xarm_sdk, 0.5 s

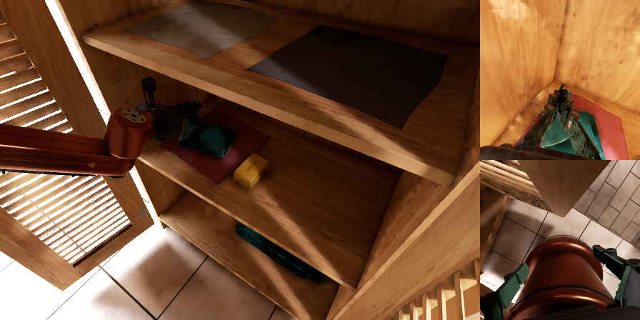R 267 -54 20, 0 0 -100, 0 -100 0, 138. L 298 712 107, 40 82 -42, 88 -46 -6, 5. Camera 346 69 550, 10 68 -73, 99 -17 -2
right.set_servo_cartesian([266.8, -53.7, 20.2, -179.9, 0.2, 0.0])
right.set_gripper_position(850)
left.set_servo_cartesian([297.8, 711.6, 106.8, -172.1, -65.1, 55.1])
left.set_gripper_position(31)

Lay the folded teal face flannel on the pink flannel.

right.set_servo_cartesian([266.7, -53.8, 20.2, -179.9, 0.2, 0.0])
left.set_servo_cartesian([282.0, 726.1, 80.7, -179.3, -60.5, 66.1])
left.set_gripper_position(0)
